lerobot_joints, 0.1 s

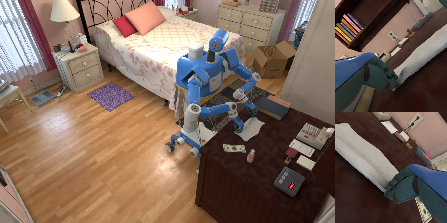R joints 55 67 -68 128 -138 75 -100, 492 -165 854, -8 0 -100, 100 -1 -8, 0, tips 15 41 123, 21 54 125, 4 54 124. L joints 38 44 -68 132 -11 -90 83, 496 70 857, 44 -1 -90, -90 0 -44, 0, tips 16 -36 126, 22 -50 126, 4 -50 127. Torso joints 568. Base. Camera 1011 -1387 2121, -55 51 -66, 69 72 -2
{"right_j1.pos": 55.3, "right_j2.pos": 66.7, "right_j3.pos": -68.1, "right_j4.pos": 128.5, "right_j5.pos": -137.9, "right_j6.pos": 74.9, "right_j7.pos": -100.1, "right_grip.pos": 0, "right_thumb_x.pos": 15.5, "right_thumb_y.pos": 41.2, "right_thumb_z.pos": 123.4, "right_index_x.pos": 20.8, "right_index_y.pos": 54.2, "right_index_z.pos": 124.9, "right_middle_x.pos": 4.0, "right_middle_y.pos": 54.1, "right_middle_z.pos": 124.3, "left_j1.pos": 38.4, "left_j2.pos": 44.2, "left_j3.pos": -67.7, "left_j4.pos": 131.9, "left_j5.pos": -11.4, "left_j6.pos": -90.0, "left_j7.pos": 83.4, "left_grip.pos": 0, "left_thumb_x.pos": 16.1, "left_thumb_y.pos": -36.3, "left_thumb_z.pos": 125.6, "left_index_x.pos": 21.8, "left_index_y.pos": -50.3, "left_index_z.pos": 125.7, "left_middle_x.pos": 3.6, "left_middle_y.pos": -50.4, "left_middle_z.pos": 126.7, "t1.pos": 568.4, "forward.pos": 0.0, "left.pos": 0.0, "turn_left.pos": 0.0}

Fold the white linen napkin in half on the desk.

{"right_j1.pos": 56.5, "right_j2.pos": 66.5, "right_j3.pos": -67.7, "right_j4.pos": 126.5, "right_j5.pos": -132.6, "right_j6.pos": 75.0, "right_j7.pos": -102.5, "right_grip.pos": 0, "right_thumb_x.pos": 16.5, "right_thumb_y.pos": 54.1, "right_thumb_z.pos": 118.4, "right_index_x.pos": 20.1, "right_index_y.pos": 45.3, "right_index_z.pos": 121.4, "right_middle_x.pos": 4.3, "right_middle_y.pos": 50.4, "right_middle_z.pos": 122.6, "left_j1.pos": 38.3, "left_j2.pos": 44.3, "left_j3.pos": -67.8, "left_j4.pos": 132.1, "left_j5.pos": -11.5, "left_j6.pos": -90.2, "left_j7.pos": 83.3, "left_grip.pos": 0, "left_thumb_x.pos": 16.4, "left_thumb_y.pos": -49.1, "left_thumb_z.pos": 121.8, "left_index_x.pos": 20.5, "left_index_y.pos": -42.3, "left_index_z.pos": 122.7, "left_middle_x.pos": 4.2, "left_middle_y.pos": -45.6, "left_middle_z.pos": 124.2, "t1.pos": 568.3, "forward.pos": 0.2, "left.pos": -0.1, "turn_left.pos": 0.0}
